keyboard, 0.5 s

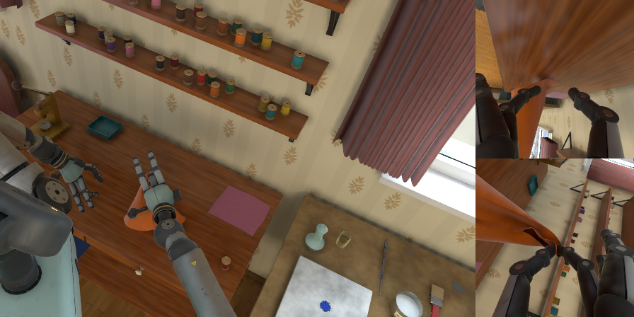R -114 897 746, -30 17 94, -41 -91 4, 0, tips 0 -6 145, 23 78 145, 0 6 149, -23 78 145. L -334 1121 861, 67 75 0, 2 -2 100, 44, tips 0 31 145, 23 -103 129, 0 -30 146, -23 -102 130. Camera 2016, 11 72 69, 99 -15 0

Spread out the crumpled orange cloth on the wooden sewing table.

R> a24 r5 w26 k6 e4 j19 L> a19 r3 w11 q2
